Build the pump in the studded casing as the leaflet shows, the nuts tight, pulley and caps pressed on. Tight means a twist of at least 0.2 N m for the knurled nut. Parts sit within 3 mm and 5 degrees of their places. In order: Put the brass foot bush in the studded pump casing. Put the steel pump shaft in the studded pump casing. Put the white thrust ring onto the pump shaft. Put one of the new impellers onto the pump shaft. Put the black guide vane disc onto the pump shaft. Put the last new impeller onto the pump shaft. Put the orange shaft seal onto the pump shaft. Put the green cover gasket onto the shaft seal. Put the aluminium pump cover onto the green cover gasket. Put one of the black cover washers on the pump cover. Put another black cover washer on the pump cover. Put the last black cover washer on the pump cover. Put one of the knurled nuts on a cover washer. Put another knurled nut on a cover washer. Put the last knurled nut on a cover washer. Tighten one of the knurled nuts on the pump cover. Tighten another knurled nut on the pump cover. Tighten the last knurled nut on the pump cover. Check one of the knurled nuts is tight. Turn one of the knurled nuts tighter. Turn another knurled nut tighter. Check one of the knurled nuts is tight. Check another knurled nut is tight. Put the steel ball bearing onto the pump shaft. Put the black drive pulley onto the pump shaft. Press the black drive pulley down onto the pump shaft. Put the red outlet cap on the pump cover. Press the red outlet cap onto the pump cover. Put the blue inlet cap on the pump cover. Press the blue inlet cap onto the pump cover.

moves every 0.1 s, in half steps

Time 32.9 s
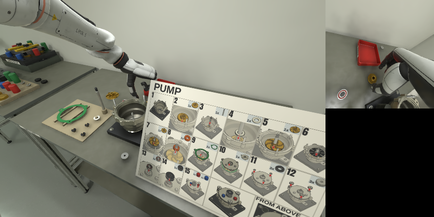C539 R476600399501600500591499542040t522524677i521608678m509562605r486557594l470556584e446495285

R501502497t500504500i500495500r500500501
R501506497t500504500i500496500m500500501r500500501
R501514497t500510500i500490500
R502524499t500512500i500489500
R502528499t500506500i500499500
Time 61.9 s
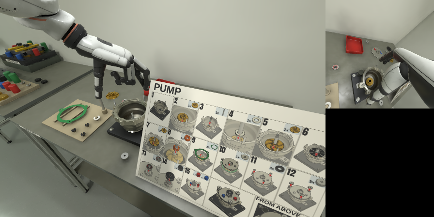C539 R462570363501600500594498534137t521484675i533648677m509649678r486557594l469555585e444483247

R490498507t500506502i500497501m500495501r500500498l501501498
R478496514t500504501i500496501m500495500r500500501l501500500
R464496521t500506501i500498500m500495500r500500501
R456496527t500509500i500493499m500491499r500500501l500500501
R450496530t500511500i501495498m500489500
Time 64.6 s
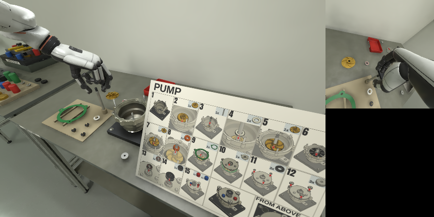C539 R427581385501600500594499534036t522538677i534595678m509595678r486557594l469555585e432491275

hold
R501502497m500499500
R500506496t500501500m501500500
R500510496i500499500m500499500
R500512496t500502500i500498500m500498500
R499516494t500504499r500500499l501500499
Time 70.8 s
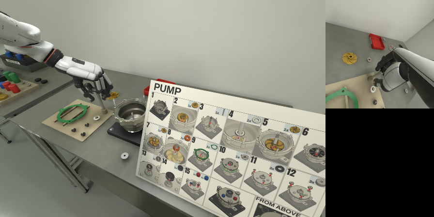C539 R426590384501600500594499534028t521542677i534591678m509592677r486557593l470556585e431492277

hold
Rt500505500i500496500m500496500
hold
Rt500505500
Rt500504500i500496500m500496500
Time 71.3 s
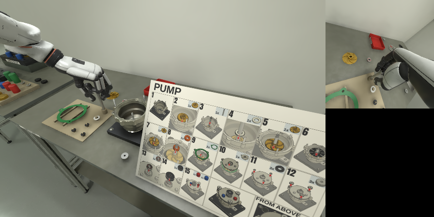C539 R426590384501600500594499534020t521547677i534587678m509588677r486557593l470556585e431492277

Rt500504500i500496500m500496500
Rt500504500i500496500m500496500
Rt500504500i500496500m500496500
Rt500504500i500496500m500496500
Rt500504500i500496500m500496500
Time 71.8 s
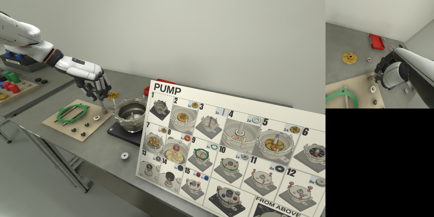C539 R426590384501600500594499534007t521553677i534581678m509581677r486557593l470556585e431492277

Rt500504500i500496500m500496500
Rt500504500i500496500m500496500
Rt500499500i499498500m500495500
Rt501507498i499497499m499498499r500500499l500500499
Rt502516494i498494497m499495497r500500496l500500496
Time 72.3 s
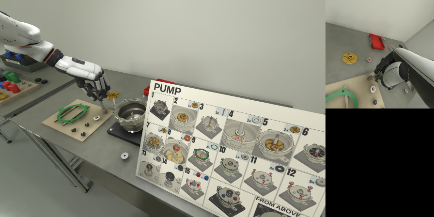C539 R426590384501600500594499534002t521555677i534578678m509577678r486557593l470556584e431492277

Rt502521492i498493497m499494496l501500496
Ri498492497r500500496l501501496
Rt501513496i498492498m500495498r500500496l501501496
Rr500501496
Ri498492497r500501496l500501497
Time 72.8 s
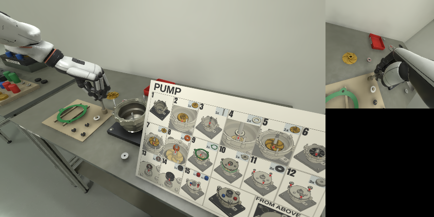C539 R426591384501600500594499534000t521559676i534579679m508576677r486557586l470557578e431492277

Ri498491497r500501496l500501497
Rt502514496m500495498r500501496l500501497
R501496497
R502492499t502515495i498490497m500494498r500501497l500501497
R502486499
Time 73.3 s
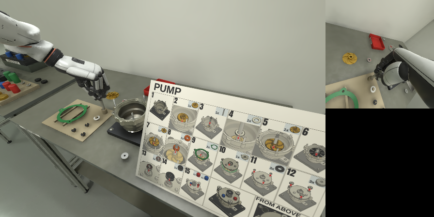C539 R426590384501600500594499534000t521561676i535579679m508574676r486559581l469558574e431492277

R502482499t502513495r499502498l500501498
R502480499
R504476498t502514495i497489496m500495498r499502499
R503474496t502516494i496488496
R503476496t503518493i496487495m500494497
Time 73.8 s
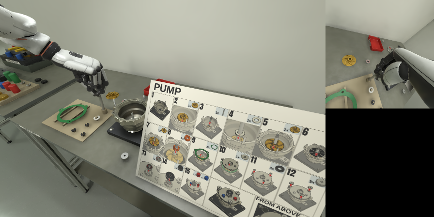C539 R426584384501600501594499534000t520561675i535578679m509572676r485561580l469559572e432491276

R501484497t503519492
Ri496486495m499495497
R501496497t503517493
hold
hold
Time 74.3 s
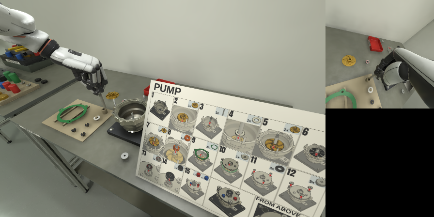C539 R426583384501600500594499534000t521565674i533574677m507571675r485561580l469559572e432491275

R499498498
R496500500
R493502499
R493502499
R497502499
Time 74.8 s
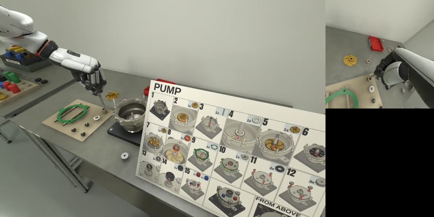C539 R424584384501600500594499534000t521565674i533573677m507571675r485561580l469559572e431491276

hold
hold
hold
R499496494t502511496i498494498m501497499
R498494492t502508497i499495498m501498499
R498496492t502506498i499496498m501499500
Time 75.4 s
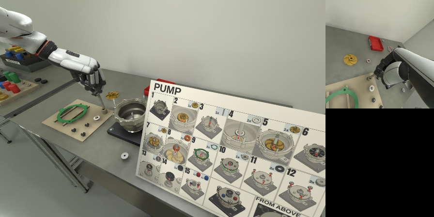C539 R424584384501600500594499534000t521565674i534574678m508572676r485561580l469559572e431491276

R499498494t501504499i499497499m500499500
R500498496t501503499m500499500
Rt500502499i499498499
Rm501500500
Rt500502500
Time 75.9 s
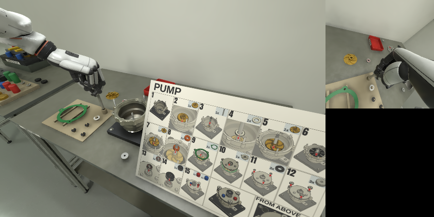C539 R423584383501600500594499534000t522564674i534575677m508573676r485561580l469559572e431491275

Rt500501500
R502498495
R502500495
R500504496r500500501l501500501
R501508497
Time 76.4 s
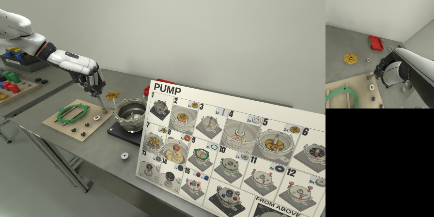C539 R423585383501600500594499534000t522564675i534575678m509574677r486561580l469559573e431491275

R501512497
R504516498
R504518500
R503514501
R502508499
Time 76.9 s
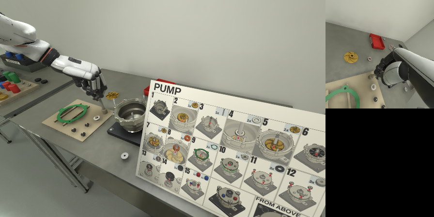C539 R423590383501600500594499534000t522564675i534575678m509574677r486560581l469559573e430492277

hold
hold
hold
R501500497t500499500i499498499m500501500r500499501l501499502
R501502497t500496501i499500500m500502501r500500504l502497504
R501504497t499489501i500506500m500507501r500498505l501497508
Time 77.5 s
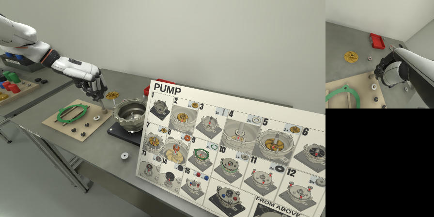C539 R423591383501600500594499534000t522562675i534576678m508574677r486560584l470557576e430492277

R501504497t499491501i500503500m501505501r500498510l500498505
R503506496t500488501i499509500m501511501r500498508l500499503
R503508496t500495501i499505501m501507502r500499507l500500502
R503510496t500492501i499510501m501513502r500500503l500500502
R504510498t500497500i499506500m501509502l500500503
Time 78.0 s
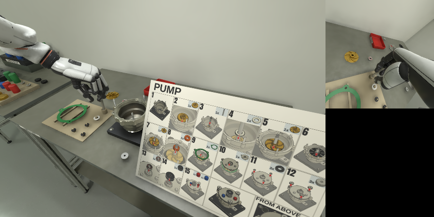C539 R423591383501600501594499534015t521548677i534585678m509584677r486557594l469556582e430492277

R506508499t500492500i498512499m501514501
R512506501t500489500i498517500m501520502l501500502
Ri498519500m501521501
Ri498517501m502518502
Ri500502501m500501500
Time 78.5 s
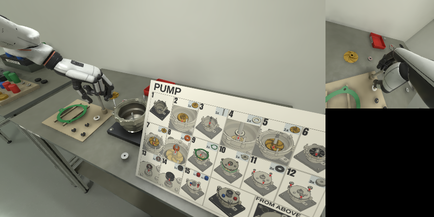C539 R424592383501600500594499534048t521537677i532605677m510607678r486558594l470556584e430492278

Ri501494501m500492500
Ri502492501m499490500
Ri501494500
Rm500497500
hold
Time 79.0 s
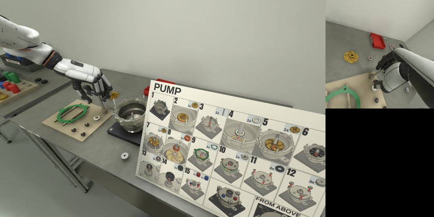C539 R424592383501600500594499534040t521536677i534597678m509597678r486558594l470556584e430492278

hold
R506488499500496500500
R509478500500490500500t500498500i500501500m500502500
R510468502500484500500
R510464502500480500500t500498500i500502500m500502500
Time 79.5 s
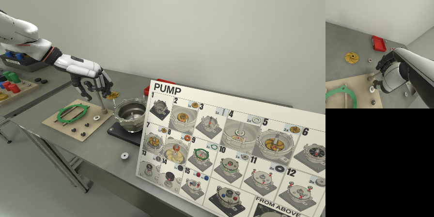C539 R425588384501600500591499542042t521535677i534598678m509598678r486558594l470556584e432491275

R509466500500474500500t501498500i500502500m500501500
R506474499501470502500i500502500m500502500
R504482498503470501500
R502484499502472499500t500498500i500502500m500502500
R501486497500472500500
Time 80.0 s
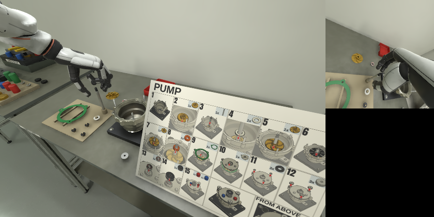C539 R426582385501600500575499566047t521533677i534600678m509601678r486558594l470556584e436487267

R502488499501470502500t500498500i500502500m500502500
R504490498501470502500t500498500
R504490498503470501500i500502500m500502500
R504490498503470501500t500498500
R503492496500470500500t500498500i500502500m500502500
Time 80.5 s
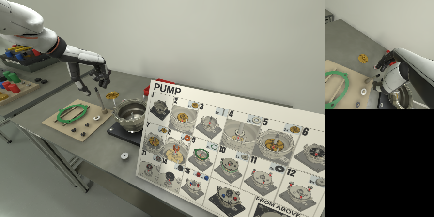C539 R427580385501600501553499585052t521530677i534603678m509603678r486558594l470556584e439485260

R503492496500470500500
R504492498501472502500t500498500i500502500m500502500
R504492498501472502500
R501494497501470502500t500498500i500502500m500502500
R501494497501470502500t500498500
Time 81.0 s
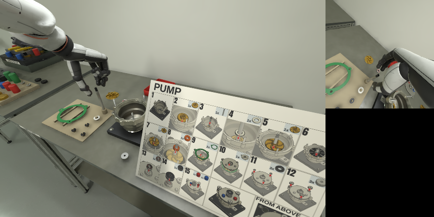C539 R427578385501600501526499597057t521528677i534606678m509606678r486558594l470556584e442484255

R502494499501472502500i500502500
R502496499501470502500t500498500m500501500
R502496499501470502500i500502500m500502500
R502496499501470502500t500498500
R504496498501472502500m500502500
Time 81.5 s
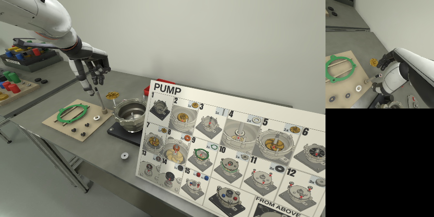C539 R427578385500600501497499600062t521525677i534608678m509608678r486558594l470556584e443484254

R504496498501474502500t501498500i500501500
R501498497501478502500i500501500
R501498497499484503500
R501498497498488501500t500499500i500501500
hold
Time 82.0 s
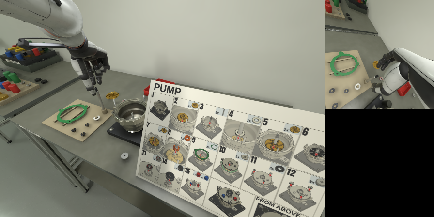C539 R427577385500600501480499598064t522524677i534609678m509609678r486558594l470556584e444484255

hold
R502500499501500502500
hold
hold
hold
Rt500496501i499506501m499494497
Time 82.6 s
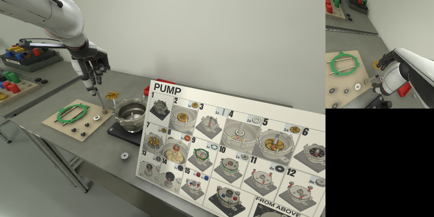C539 R427578385499600501480499598065t521523677i534610678m509609678r486558594l470556584e444484255

Rt500484502i496519502m498475482
Rt500471501i492529501m498456455
R501498497t500467498i490531497m500461443
Rt500477496i492520495m501479453
Ri495509497m501498475
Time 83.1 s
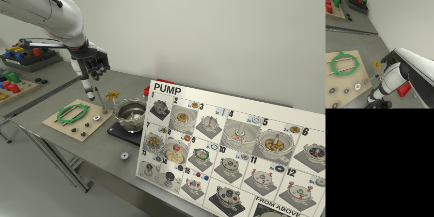C539 R427578385499600501480499598094t521488676i523646677m508562619r486558594l470556584e444484255

Rt500496499m501499488
Rm501500493
hold
Rm500500498
hold
Rt500502501i500499500
